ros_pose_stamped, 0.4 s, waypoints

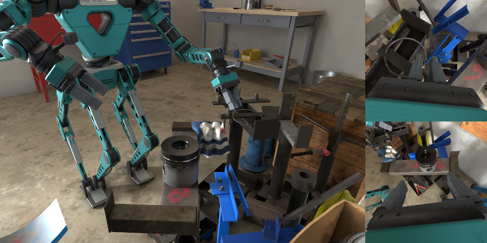R 525 -212 768, 40 62 -67, 84 -54 0, 94. L 597 278 633, 60 -1 -80, -9 -99 -6, 20. Camera 1138 -429 1000, -69 57 -45, 64 77 0
right_pose: {position: {x: 0.5253, y: -0.2117, z: 0.7680}, orientation: {x: -0.802, y: -0.440, z: -0.354, w: 0.195}}
right_gripper: {position: 0.0940}
left_pose: {position: {x: 0.5972, y: 0.2785, z: 0.6329}, orientation: {x: -0.947, y: 0.053, z: -0.316, w: 0.012}}
left_gripper: {position: 0.0203}

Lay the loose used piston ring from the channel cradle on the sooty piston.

right_pose: {position: {x: 0.5254, y: -0.2118, z: 0.7678}, orientation: {x: -0.802, y: -0.440, z: -0.354, w: 0.195}}
left_pose: {position: {x: 0.6134, y: 0.2772, z: 0.5850}, orientation: {x: -0.948, y: 0.035, z: -0.315, w: 0.012}}
